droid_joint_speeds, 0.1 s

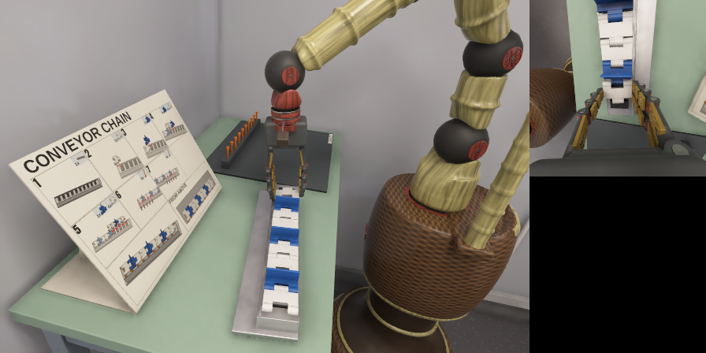R joints -33 4 27 96 3 59 108, 439 278 77, -11 -2 -99, 97 23 -12, 57. Torso joints 107. Camera 310 915 485, 24 -83 -51, -95 -32 6

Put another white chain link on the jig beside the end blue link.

[-0.05, -0.15, 0.07, 0.15, -0.08, -0.30, 0.09, 0.67, 0.000]
